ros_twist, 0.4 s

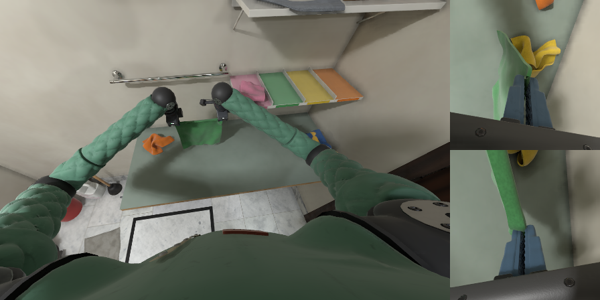R 737 -79 1042, 34 0 -94, 94 1 34, 3. L 735 148 1042, 34 0 -94, 94 0 34, 5. Base. Head -9 54. Camera 137 -11 1603, 57 -9 -82, -15 -99 0

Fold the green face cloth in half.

right_twist: {linear: {x: 0.000, y: -0.001, z: 0.002}, angular: {x: 0.00, y: 0.00, z: -0.01}}
right_gripper: {position: 0.001}
left_twist: {linear: {x: 0.002, y: -0.002, z: 0.002}, angular: {x: 0.00, y: 0.00, z: 0.00}}
left_gripper: {position: 0.004}
cmd_vel: {linear: {x: 0.000, y: 0.000}, angular: {z: 0.000}}
head: {pan: 0.00, tilt: 0.00}
